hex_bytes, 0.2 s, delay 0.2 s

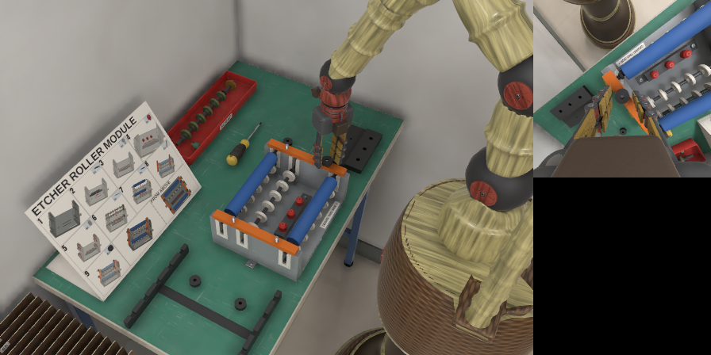R 165 1095 999, 0 100 0, -88 0 -47, 42. Base. Camera 1232, 0 76 65, 100 0 0

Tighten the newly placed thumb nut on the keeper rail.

7FD7FC8068018017F7DCA800800800
